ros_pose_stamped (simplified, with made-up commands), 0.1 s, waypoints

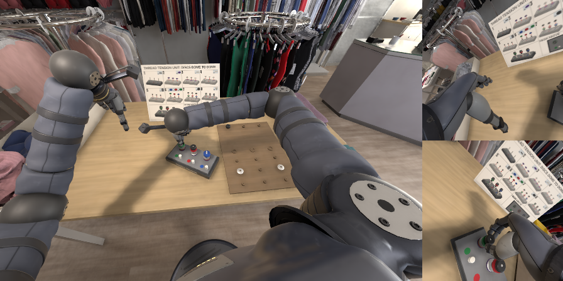R 548 -115 90, 0 0 -100, 96 -28 0, 18, tips 15 31 124, 24 64 125, 6 62 124, -10 41 60, -21 40 54. L 609 47 238, 0 0 -100, -100 0 0, 96, tips 15 12 123, 21 -106 124, 4 -106 125, -13 -107 122, -28 -104 102. Base. Camera 120 -37 547, 59 -32 -74, -47 -88 0
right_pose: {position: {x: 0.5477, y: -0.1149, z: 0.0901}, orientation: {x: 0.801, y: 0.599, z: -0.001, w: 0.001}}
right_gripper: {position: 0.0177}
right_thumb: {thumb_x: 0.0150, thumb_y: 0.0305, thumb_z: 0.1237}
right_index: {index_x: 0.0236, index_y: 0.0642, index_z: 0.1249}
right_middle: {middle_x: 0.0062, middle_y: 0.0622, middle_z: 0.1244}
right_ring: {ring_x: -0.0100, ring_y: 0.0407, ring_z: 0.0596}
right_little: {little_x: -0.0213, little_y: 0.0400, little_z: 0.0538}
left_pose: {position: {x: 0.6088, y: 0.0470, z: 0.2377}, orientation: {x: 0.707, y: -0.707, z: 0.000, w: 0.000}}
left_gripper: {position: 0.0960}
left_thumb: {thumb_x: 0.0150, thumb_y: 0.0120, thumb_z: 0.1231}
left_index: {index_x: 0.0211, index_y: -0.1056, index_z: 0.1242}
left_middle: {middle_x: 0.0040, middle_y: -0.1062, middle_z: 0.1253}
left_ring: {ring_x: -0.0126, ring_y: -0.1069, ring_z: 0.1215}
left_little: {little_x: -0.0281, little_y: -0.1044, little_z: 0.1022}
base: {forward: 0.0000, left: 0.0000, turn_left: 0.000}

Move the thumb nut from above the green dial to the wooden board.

right_pose: {position: {x: 0.5490, y: -0.1145, z: 0.0915}, orientation: {x: 0.780, y: 0.626, z: 0.000, w: 0.001}}
right_gripper: {position: 0.0034}
right_thumb: {thumb_x: 0.0162, thumb_y: 0.0448, thumb_z: 0.1195}
right_index: {index_x: 0.0230, index_y: 0.0591, index_z: 0.1237}
right_middle: {middle_x: 0.0060, middle_y: 0.0584, middle_z: 0.1230}
right_ring: {ring_x: -0.0101, ring_y: 0.0415, ring_z: 0.0583}
right_little: {little_x: -0.0209, little_y: 0.0401, little_z: 0.0530}
left_pose: {position: {x: 0.6088, y: 0.0472, z: 0.2377}, orientation: {x: 0.707, y: -0.707, z: 0.000, w: 0.000}}
base: {forward: 0.0009, left: 0.0000, turn_left: 0.000}
